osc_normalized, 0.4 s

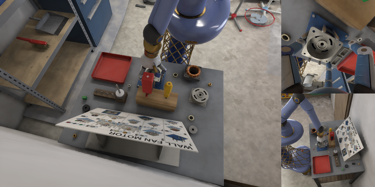R 418 -141 68, 0 -6 -100, -1 -100 6, 95, tips 0 -67 146, 42 27 147, -42 27 147. Base. Camera 823 -60 688, -41 -14 -90, -23 97 -5

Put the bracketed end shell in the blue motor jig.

[-0.005, 0.015, -0.039, 0.000, 0.000, 0.000, -0.13, 0.000, -0.049, 0.000, 0.037, 0.030, 0.006, -0.043, 0.030, 0.006, 0.000, 0.000, 0.000]
